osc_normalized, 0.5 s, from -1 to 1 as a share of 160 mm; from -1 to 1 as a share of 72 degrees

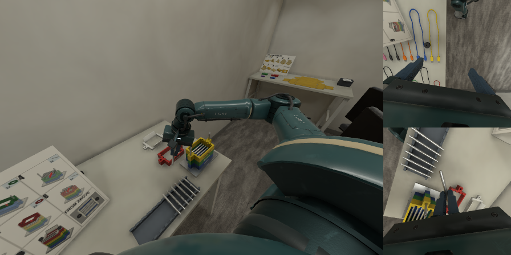R 436 -206 175, 17 19 -97, 57 79 25, 7. L 132 459 227, 0 0 -100, -100 0 0, 110. Base. Head -36 37. Camera 100 -51 581, 64 -47 -61, -59 -81 0

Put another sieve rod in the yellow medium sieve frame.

[0.262, -0.673, -0.009, 0.067, -0.095, -0.375, 0.99, 0.000, 0.000, 0.000, 0.000, 0.000, 0.000, -1.00, 0.000, 0.000, 0.000, 0.000, 0.000]
